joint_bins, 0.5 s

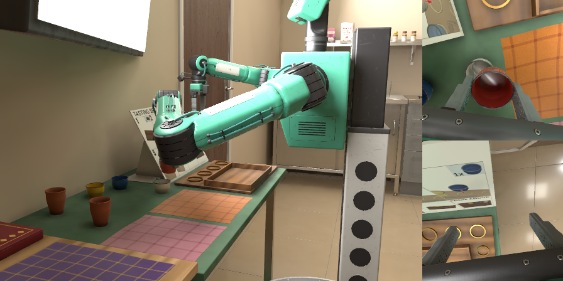R joints 89 57 -78 105 -88 101 -132, 563 -319 232, 0 0 -100, 0 -100 0, 110. L joints 64 42 -67 116 74 -102 -50, 509 176 106, 0 0 -100, -89 46 0, 59. Torso joints 551. Base. Camera -3 1444 423, 27 -95 -17, -96 -28 1

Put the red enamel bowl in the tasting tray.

128 128 128 128 128 128 128 255 143 83 99 129 127 133 132 116 129 128 128 128
